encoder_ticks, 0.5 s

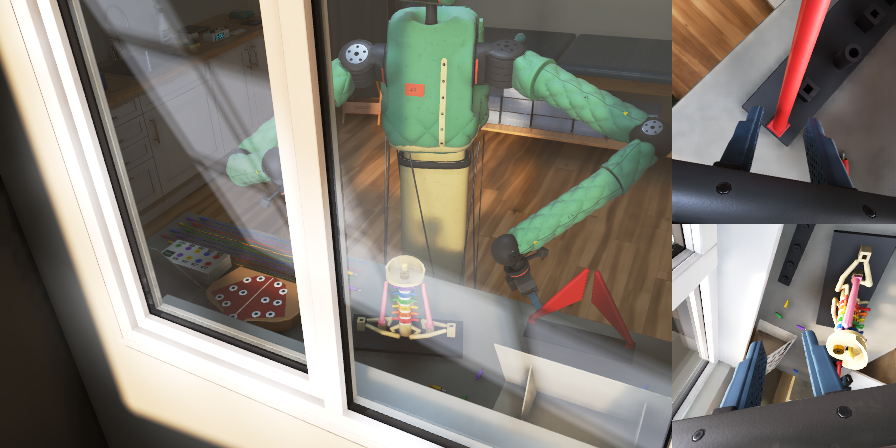R joints 50 44 -37 104 76 -86 115, 828 -234 1196, 25 45 -85, -90 -22 -38, 34. L joints 78 51 -111 106 66 -90 -12, 659 360 897, -12 44 -89, 97 26 0, 38. Torso joints 860. Base. Camera 2169 186 2097, -82 -22 -53, -22 97 -7
2618,2549,1625,3234,2909,1067,3357,34,2936,2625,786,3259,2797,1024,1912,38,860,0,0,2048

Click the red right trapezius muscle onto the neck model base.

2618,2549,1625,3234,2909,1067,3357,34,2907,2617,765,3225,2764,1074,1909,38,860,0,0,2048
